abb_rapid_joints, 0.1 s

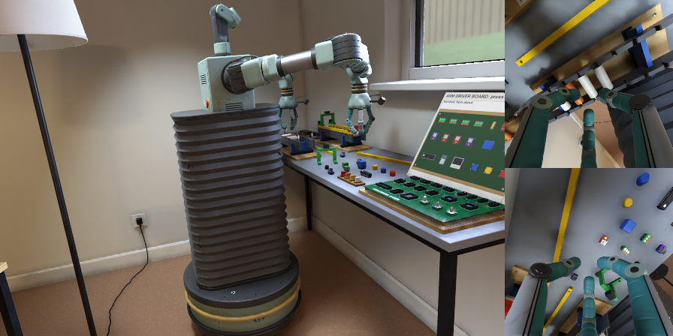R joints 101 45 -109 102 -113 92 29, 500 -245 859, 1 0 -100, -100 1 -1, 30, tips 0 -23 147, 20 12 147, -20 12 147. L joints 95 37 -99 135 -124 100 -23, 348 135 859, 1 1 -100, -1 -100 -1, 32, tips 0 26 147, 20 -12 146, -20 -12 146. Torso joints 288. Base. Camera -277 -1470 1093, 24 94 -24, 96 -27 -10
T_ROB_R: MoveAbsJ [100.9,44.6,-108.9,102.4,-112.6,92.1,29.0], vmax, fine, tool0;
T_ROB_R: g_MoveTo 29.7;
T_ROB_R: Set_thumb [0.0,-22.6,146.8];
T_ROB_R: Set_index [19.7,11.7,146.6];
T_ROB_R: Set_middle [-19.8,11.9,146.5];
T_ROB_L: MoveAbsJ [94.6,36.6,-99.2,135.1,-123.7,100.4,-23.3], vmax, fine, tool0;
T_ROB_L: g_MoveTo 32.3;
T_ROB_L: Set_thumb [0.0,25.8,146.6];
T_ROB_L: Set_index [20.1,-12.0,146.0];
T_ROB_L: Set_middle [-20.1,-11.8,145.6];
Set_torso [287.9];
Set_base [0.0,0.0,0.0];

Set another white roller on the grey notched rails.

T_ROB_R: g_MoveTo 29.9;
T_ROB_R: Set_index [19.4,11.7,146.2];
T_ROB_R: Set_middle [-19.9,11.9,146.6];
T_ROB_L: MoveAbsJ [100.3,48.5,-101.1,138.3,-120.6,102.5,-33.6], vmax, fine, tool0;
T_ROB_L: g_MoveTo 34.7;
T_ROB_L: Set_thumb [0.0,26.1,147.4];
T_ROB_L: Set_index [21.4,-12.9,146.5];
T_ROB_L: Set_middle [-22.1,-12.8,146.6];
Set_base [0.0,-0.2,0.0];
